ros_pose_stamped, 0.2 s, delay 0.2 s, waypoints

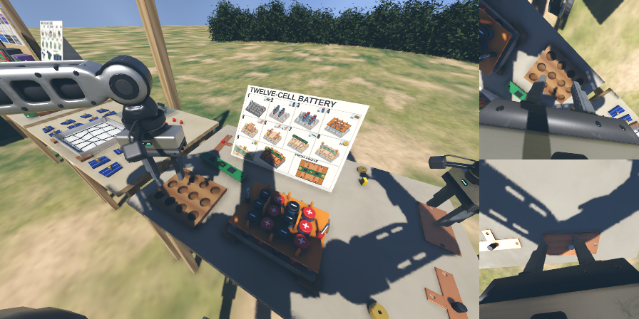R 456 -453 78, 0 1 -100, 98 -19 0, 50. L 350 240 182, 0 0 -100, -19 98 0, 50. Base. Head 12 41. Camera 123 17 459, 74 16 -65, 21 -98 0
right_pose: {position: {x: 0.4561, y: -0.4534, z: 0.0778}, orientation: {x: -0.772, y: -0.635, z: -0.001, w: 0.003}}
right_gripper: {position: 0.0501}
left_pose: {position: {x: 0.3498, y: 0.2403, z: 0.1819}, orientation: {x: -0.095, y: 0.995, z: -0.001, w: 0.002}}
left_gripper: {position: 0.0496}
base: {forward: 0.0000, left: 0.0000, turn_left: 0.000}
head: {pan: 0.207, tilt: 0.712}

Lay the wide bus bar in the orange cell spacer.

right_pose: {position: {x: 0.4696, y: -0.5078, z: 0.0498}, orientation: {x: -0.827, y: -0.562, z: -0.003, w: 0.000}}
left_pose: {position: {x: 0.3494, y: 0.2403, z: 0.1819}, orientation: {x: -0.095, y: 0.995, z: 0.000, w: 0.002}}
base: {forward: -0.0005, left: 0.0000, turn_left: 0.000}
